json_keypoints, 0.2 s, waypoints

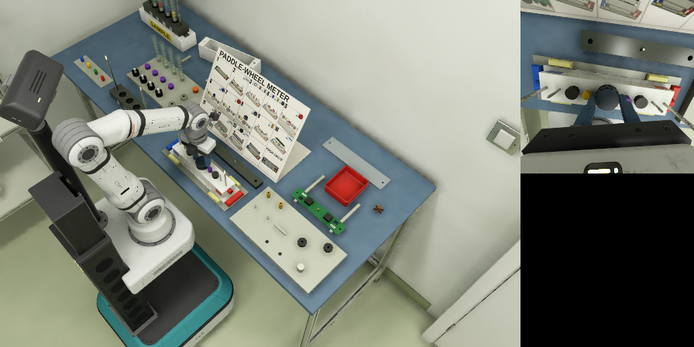R 303 -6 58, 1 0 -100, 23 -97 0, 43. Base. Camera -207 -819 1356, 39 40 -83, 72 -69 0
{"arm": {"points": [302.0, -6.4, 178.0, 295.7, 24.2, 58.0, 310.5, -36.9, 58.1]}, "base": [0.0, 0.0, 0.000]}

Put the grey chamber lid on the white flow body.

{"arm": {"points": [302.7, -5.7, 178.0, 294.4, 30.0, 57.7, 311.9, -42.8, 58.2]}, "base": [0.1, 0.1, 0.000]}
